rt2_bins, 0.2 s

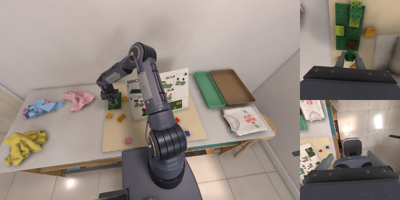R 376 32 485, 0 0 -100, 0 -100 0, 110. L -204 603 83, 0 0 -100, 100 -3 0, 30. Base. Head 82 55. Camera -19 74 832, 8 57 -82, 99 -14 0

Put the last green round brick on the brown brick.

0 128 128 128 128 128 128 0 130 139 115 128 128 128 254 128 128 128 128 128
